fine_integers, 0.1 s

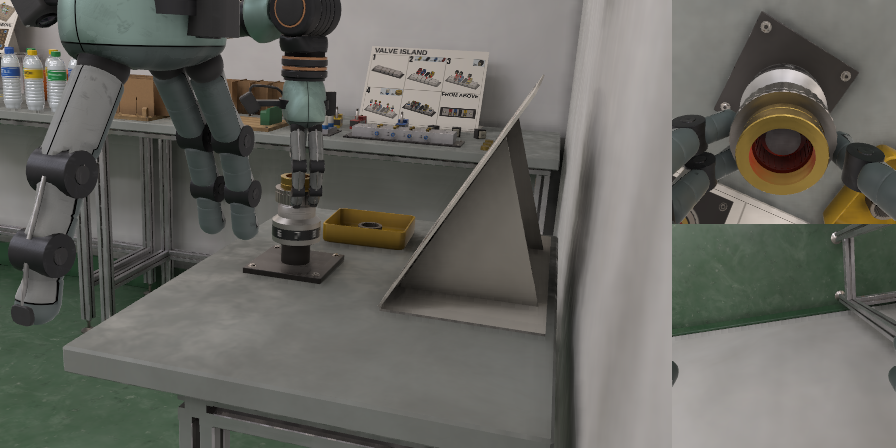R 546 -236 1063, 0 0 -100, 0 100 0, 126, tips 0 -75 146, 12 74 147, -12 74 147. L 359 332 958, 1 0 -100, -55 84 0, 49, tips 0 33 145, 12 -34 146, -12 -30 146. Base. Camera 761 -515 1170, -37 89 -27, 92 39 4
54628,-23603,106307,5,-31384,51,12610,0,-7488,14559,1152,7362,14674,-1151,7362,14674,35923,33192,95838,-8950,30023,-10,4868,0,3348,14470,1151,-3445,14626,-1152,-3014,14593,0,0,0

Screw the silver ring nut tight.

54497,-23703,106346,5,-31405,20,12610,0,-7487,14559,1151,7360,14675,-1152,7360,14675,35405,32792,95809,-7530,30548,25,3368,0,-194,13095,1152,-507,13807,-1151,-699,13895,-18,5,0
